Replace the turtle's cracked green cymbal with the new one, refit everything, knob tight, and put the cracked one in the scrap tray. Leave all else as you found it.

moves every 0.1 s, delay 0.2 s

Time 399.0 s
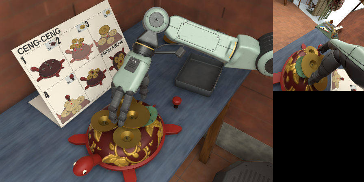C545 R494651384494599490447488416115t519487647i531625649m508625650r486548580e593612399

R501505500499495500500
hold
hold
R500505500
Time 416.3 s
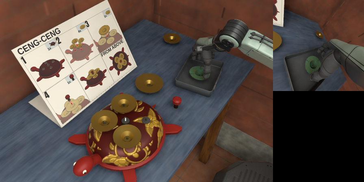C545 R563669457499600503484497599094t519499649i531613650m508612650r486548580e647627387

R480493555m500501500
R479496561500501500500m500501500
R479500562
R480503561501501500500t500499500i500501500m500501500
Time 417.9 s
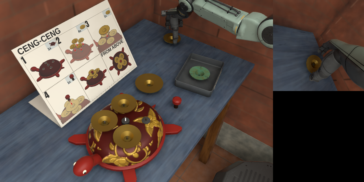C545 R540674521499600503487497599098t519497649i531614650m508614650r486548580e607611428

R502509499
R502511498
R500511499
R500508500
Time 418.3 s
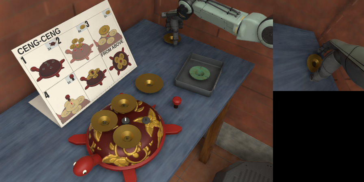C545 R541677520500600503487497599098t519497649i531614650m508614650r486548580e607611428

R500503500
hold
hold
Rt500501500i500499500m500499500
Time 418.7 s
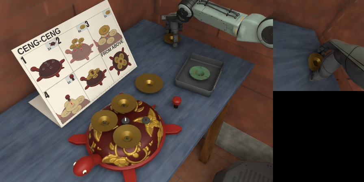C545 R541679520500600503487497599098t519497649i531614650m508614650r486548580e607610428

Rt500504500i500495500m500496500
Rt500508500i500492500m500492500
Rt500510500i500490500m500490500
Rt500511500i500489500m500489500
Rt500504500i500494500m500495500
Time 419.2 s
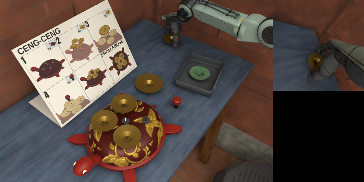C545 R541679520499600503487497599090t519501649i531610650m508611650r486548580e607611428

Rt500501500i499499500m500499500
Rt500508500i499497500m500498499r500500498
Rt501516500i499493500m500494499r500500496
Rt501520499i499491500m500492499
Rr500500496
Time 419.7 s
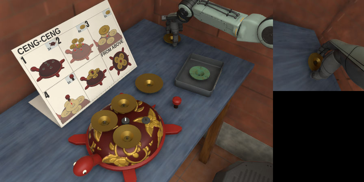C545 R541679520499600503487497599078t519507649i531604650m508603650r486548579e607611428

Rt501519499i499489500m500490499r500500497
Ri499488500r500500497
R499496500m500491499r500501497
R499492500r500501497
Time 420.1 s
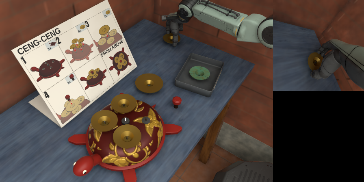C545 R541679520499600503487497599075t519509649i531603650m508602650r486548574e607611428

R499493500
Rr500501497
hold
hold
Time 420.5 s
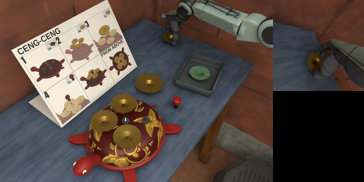C545 R540677520500600503487497599075t519509649i531603650m508601650r486549571e607611428

R499491495r500502498
R497484488
R494481474
R491482460
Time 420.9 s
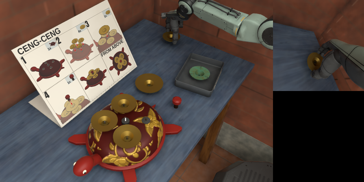C545 R540675519499600503487497599075t519509649i531603650m508601650r486551568e608611427

R488483453
R487485449
R486487448
R486489448
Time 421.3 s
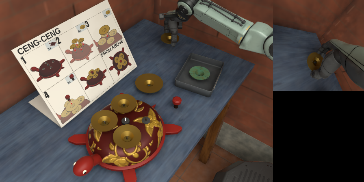C545 R536667501499600504488496599075t519509649i531603650m508601650r486552567e610616418

R487489448
R487489447
R487489446
R487489445
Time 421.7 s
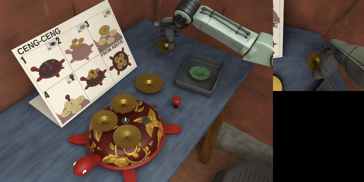C545 R530662479499600504488496599074t519509649i531603650m508601650r486552567e612620407

R487491446
R486492447
R486493447
R487493446
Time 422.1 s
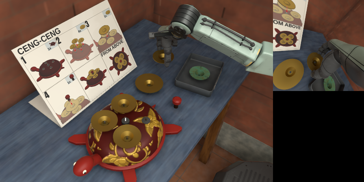C545 R525658455499600504488496599074t519509649i531603650m508601650r486552567e613621399

R486492447
R486492449
R486492449
R486493448
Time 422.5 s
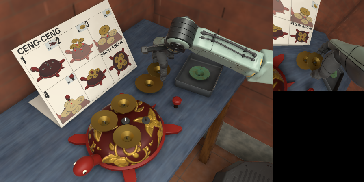C545 R519655432499600504488496599074t519509649i531603650m508601650r486552567e610621393

R487494448
R487494448
R487495448
R488497449
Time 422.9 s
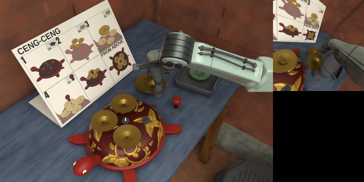C545 R514652409499600504488496599074t519509649i531603650m508601650r486552567e605619385

R489501453
R490504459
R494510475
R498514491
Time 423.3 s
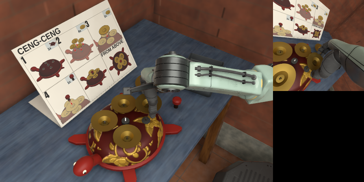C545 R509652388499600504488496599074t519509649i531603650m508601650r486552567e599615377

R499509499
R500502501
hold
hold
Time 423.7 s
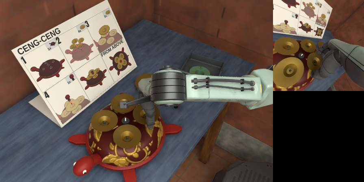C545 R507656383500600503488497599074t519509649i531603650m508601650r486552567e597614374

R499500499
hold
hold
hold
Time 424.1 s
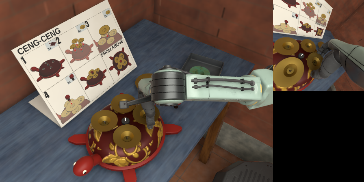C545 R507656383500600503487497599074t519509649i531603650m508601650r486552567e597614375

R500502500
R500505500
R501506501
R500506501
R500505501
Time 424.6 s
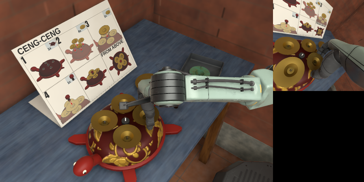C545 R507657383500600503488497599074t519509649i531603650m508601650r486552567e597614375

R500505500t500514500i499492500m500495500
Rt500505500i500497500m500498500
R500501500t500499500i500501500m500501500
R500500500
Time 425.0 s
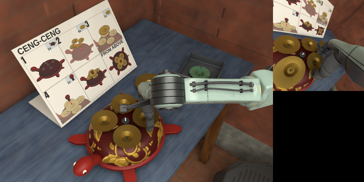C545 R507660383500600503487497599075t519509649i531603650m508601650r486552567e597614375

Rt500499500i500501500m500501500
Ri500501500m500501500
Rt501497500i500503500m500503500
Rt501494500i500507500m500508500r500498503
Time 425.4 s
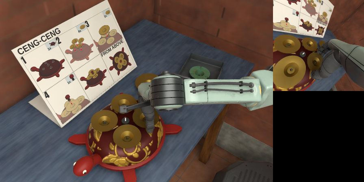C545 R507660383499600503487497599078t519506649i531605650m508603650r486552567e597614375

Rt501492500i500508500m500509500r500497507
Rt500495500i500505500r500497509
Rr500498508
Rr500500505
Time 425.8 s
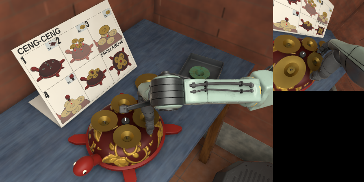C545 R507660383499600503487497599093t520500649i531612650m508611650r486549572e597614375

Rr500500503
Rr500500502
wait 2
R500489500
R500478501500499500500t500499500i499502500m500502500
